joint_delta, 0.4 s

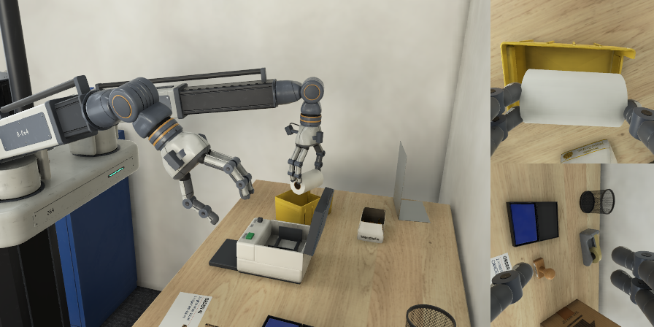R joints 15 109 65 12 -65 -16, 668 -290 282, 71 0 -71, 71 0 71, 70, tips 0 -44 145, 12 43 147, -12 43 147. L joints 9 97 246 0 -98 -124, 702 268 138, -1 0 -100, 44 90 -1, 85, tips 0 52 146, 12 -49 147, -12 -50 147. Torso joints 691. Camera 937 -991 632, -30 89 -34, 95 32 0

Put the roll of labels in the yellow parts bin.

R500500500500500500501t500500500i500500500m500500500 L499495498500506502485t500480499i500515499m500515499
